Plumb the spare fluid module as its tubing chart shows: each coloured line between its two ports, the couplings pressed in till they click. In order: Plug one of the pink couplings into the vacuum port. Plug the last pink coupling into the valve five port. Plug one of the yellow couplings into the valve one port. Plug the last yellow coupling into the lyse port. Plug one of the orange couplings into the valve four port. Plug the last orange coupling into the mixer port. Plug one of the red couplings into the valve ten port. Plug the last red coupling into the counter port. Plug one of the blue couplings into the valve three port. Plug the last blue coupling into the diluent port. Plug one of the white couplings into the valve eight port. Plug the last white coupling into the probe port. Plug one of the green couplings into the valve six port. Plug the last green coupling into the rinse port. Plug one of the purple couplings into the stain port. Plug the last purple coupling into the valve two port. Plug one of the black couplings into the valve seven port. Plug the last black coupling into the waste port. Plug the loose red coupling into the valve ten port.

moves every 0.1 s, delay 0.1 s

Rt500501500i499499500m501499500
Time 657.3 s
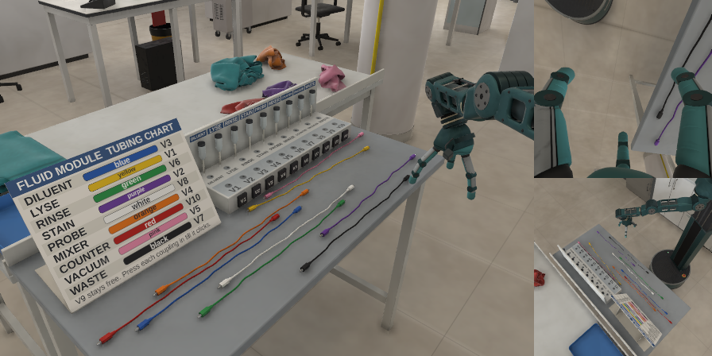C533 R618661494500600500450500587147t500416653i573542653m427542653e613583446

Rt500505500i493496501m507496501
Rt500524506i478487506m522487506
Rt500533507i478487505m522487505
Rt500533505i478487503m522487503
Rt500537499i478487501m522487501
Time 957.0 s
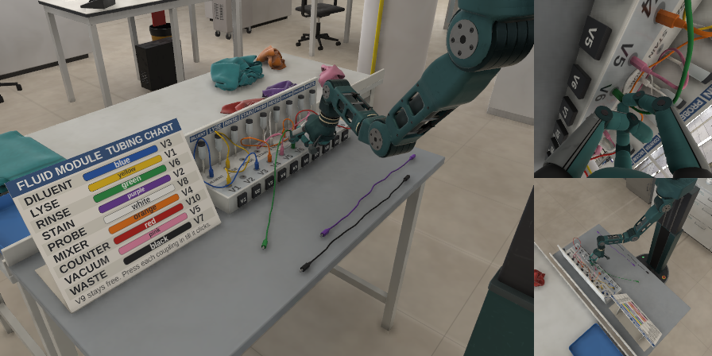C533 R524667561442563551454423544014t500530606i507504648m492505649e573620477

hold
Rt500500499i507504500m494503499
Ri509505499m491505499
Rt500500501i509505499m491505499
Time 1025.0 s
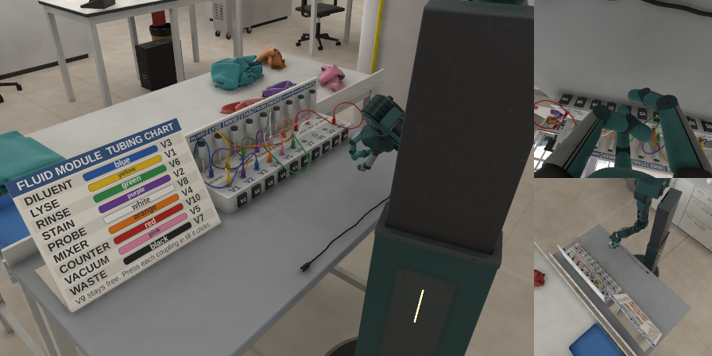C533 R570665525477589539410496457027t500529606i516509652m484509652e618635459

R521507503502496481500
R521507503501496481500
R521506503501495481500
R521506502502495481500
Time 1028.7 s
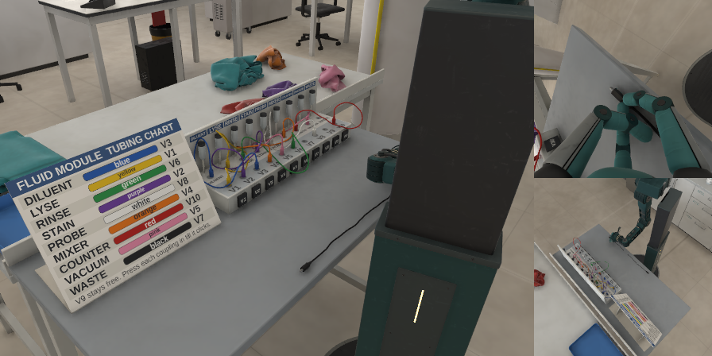C533 R606684531541577549450564442015t500529607i508505649m492505649e624634454

hold
R500493500
R500482499
R499473499t500500499
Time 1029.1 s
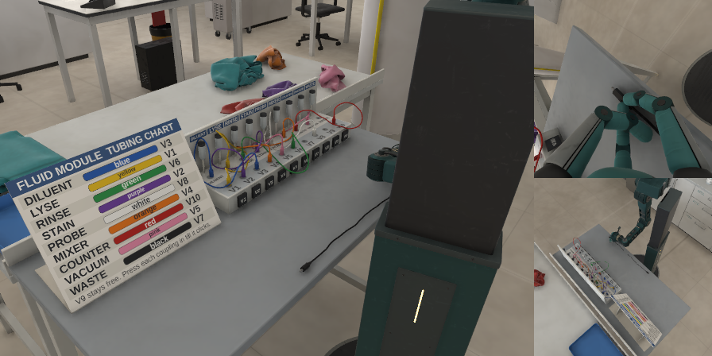C533 R606682531541577549450564442015t500529607i508505649m492505649e624634454

R499472497i487492491
R499482498i486492490
Rt500500501i485491489
hold
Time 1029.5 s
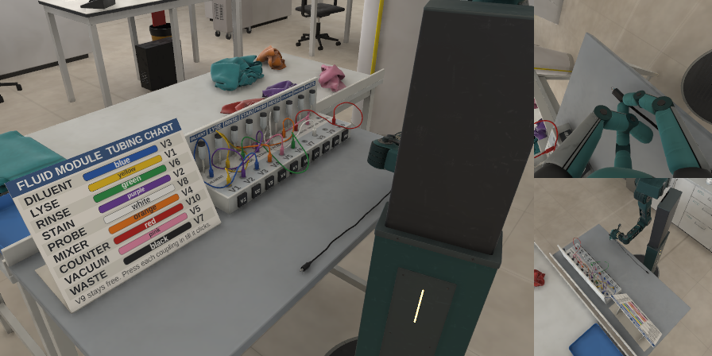C533 R606673530541577549450564441015t500530606i508505649m492505649e626633453

Ri485491489
hold
hold
hold
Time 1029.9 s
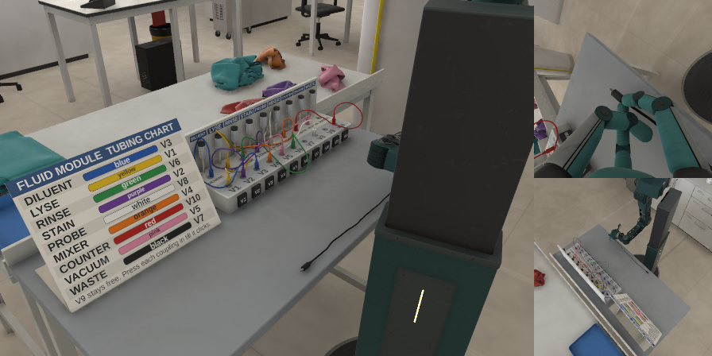C533 R606674530541577549450564441014t500529607i507504648m491505650e626633453

R495492503500502505500
R490484506500505511500
R487481508500508515500
R488481508500509517500
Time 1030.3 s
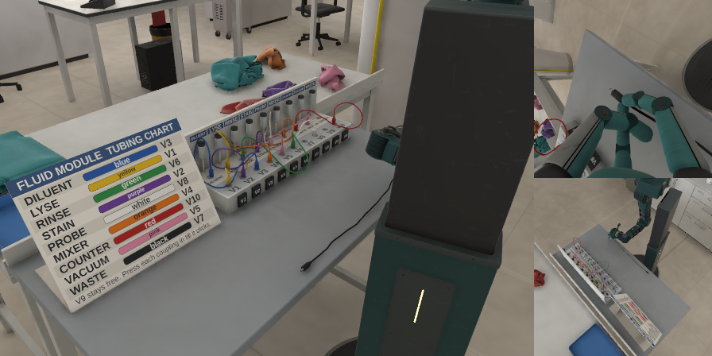C533 R603669532535581547441558444015t500530607i506504648m491505650e624634453

R488483507500508517500
R489485506500508517500
R489486506500508518500
R489488506500508518500
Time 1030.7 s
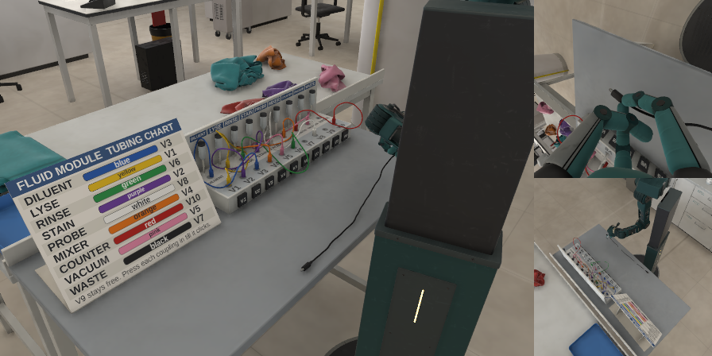C533 R597663535519588544422541453014t500529607i506504648m491505650e619635456

R490490505500508518500
R490491505500508518500
R490491505500507518500
R491492504500507518500
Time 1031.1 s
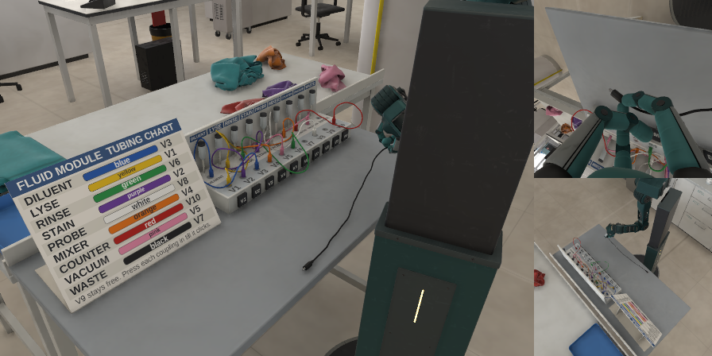C533 R592658537500590543409518463014t500530607i506504648m491505650e615635458

R491492504500508518500
R490492504500508518500
R490493504500507518500
R490494504500507518500
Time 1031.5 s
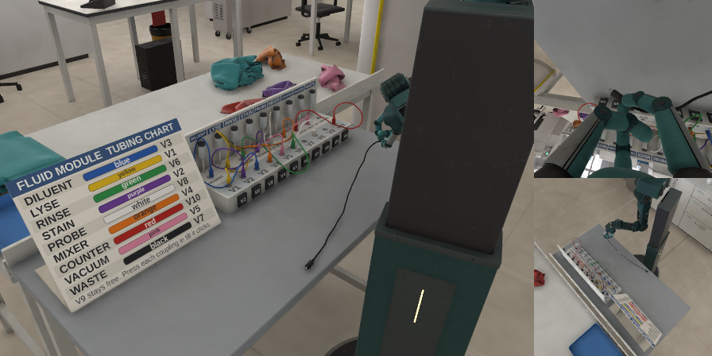C533 R588655539481588544404493473014t500530607i506504648m491505650e612636460

R489494504500507518500
R489493504500508518500
R489493504500508518500
R488493505500508518500
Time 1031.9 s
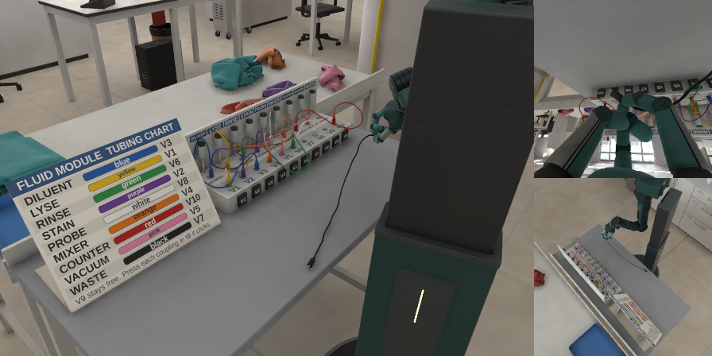C533 R583652541464580547407468484014t500529607i506504648m491505650e611636460

R486493505499507518500
R485492505499507518500
R484492506499508517500
R482492507498508517500
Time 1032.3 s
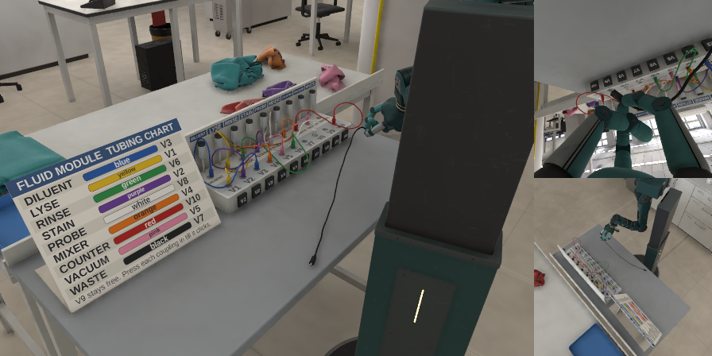C533 R576649543450569552417444494014t500530607i506504648m491505650e610636461

R479492508497508518500
R476492510497508518500
R471493515496508517500
R466495519494508516500
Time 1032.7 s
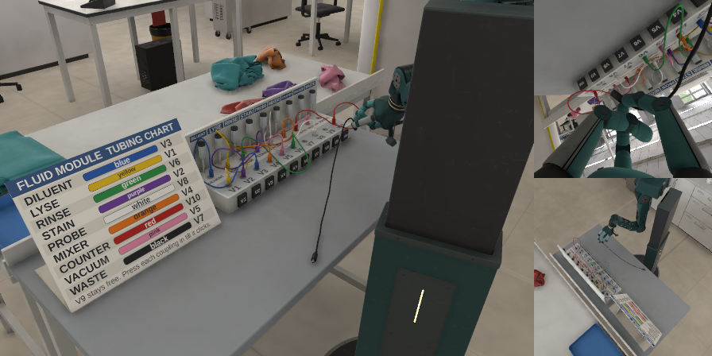C533 R567645547440557556434425506014t500529607i506504648m491505650e609636464

R460497524492508515500
R456501527490508514500
R455505529489508512500
R457511528489508510500
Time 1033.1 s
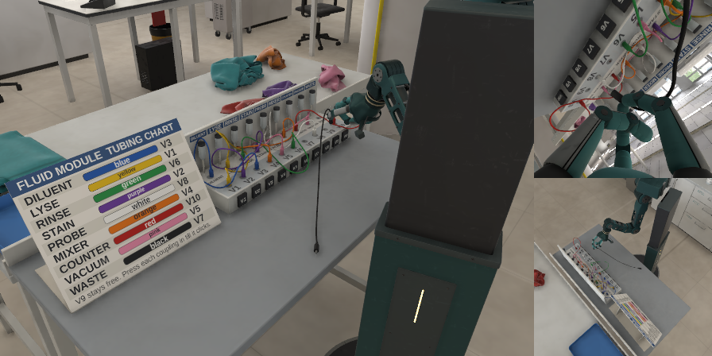C533 R549644558436551557453415523014t500530607i506504648m491505650e603635476

R464521523490506507500
R474529517493504505500
R486530510496502503500
R495526505
